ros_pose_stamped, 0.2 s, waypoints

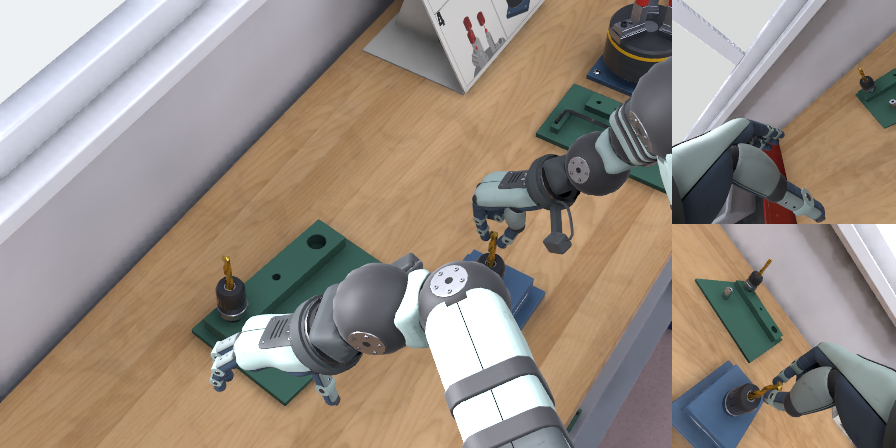R 397 -409 151, 3 0 -100, 98 -17 3, 4, tips 13 27 105, 13 48 106, 6 37 53, -9 36 47. L 509 -18 347, 0 0 -100, -100 0 0, 81, tips 13 10 103, 18 -89 104, 3 -89 105, -11 -90 102. Base. Camera 258 470 1229, 23 -59 -77, -94 -35 -1
right_pose: {position: {x: 0.3966, y: -0.4088, z: 0.1506}, orientation: {x: 0.766, y: 0.642, z: 0.013, w: 0.009}}
right_gripper: {position: 0.0036}
right_thumb: {thumb_x: 0.0131, thumb_y: 0.0267, thumb_z: 0.1050}
right_index: {index_x: 0.0133, index_y: 0.0484, index_z: 0.1065}
right_middle: {middle_x: 0.0056, middle_y: 0.0374, middle_z: 0.0530}
right_ring: {ring_x: -0.0090, ring_y: 0.0364, ring_z: 0.0471}
left_pose: {position: {x: 0.5089, y: -0.0181, z: 0.3468}, orientation: {x: -0.707, y: 0.707, z: 0.001, w: 0.000}}
left_gripper: {position: 0.0806}
left_thumb: {thumb_x: 0.0126, thumb_y: 0.0103, thumb_z: 0.1033}
left_index: {index_x: 0.0178, index_y: -0.0890, index_z: 0.1043}
left_middle: {middle_x: 0.0033, middle_y: -0.0895, middle_z: 0.1053}
left_ring: {ring_x: -0.0106, ring_y: -0.0901, ring_z: 0.1021}
base: {forward: 0.0000, left: 0.0000, turn_left: 0.000}

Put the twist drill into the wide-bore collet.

right_pose: {position: {x: 0.3967, y: -0.4089, z: 0.1505}, orientation: {x: 0.766, y: 0.642, z: 0.013, w: 0.009}}
right_gripper: {position: 0.0126}
right_thumb: {thumb_x: 0.0130, thumb_y: 0.0196, thumb_z: 0.1045}
right_index: {index_x: 0.0123, index_y: 0.0559, index_z: 0.1055}
right_middle: {middle_x: 0.0056, middle_y: 0.0369, middle_z: 0.0555}
right_ring: {ring_x: -0.0090, ring_y: 0.0354, ring_z: 0.0496}
left_pose: {position: {x: 0.5089, y: -0.0183, z: 0.3468}, orientation: {x: -0.707, y: 0.707, z: 0.001, w: 0.000}}
base: {forward: 0.0001, left: 0.0000, turn_left: 0.000}
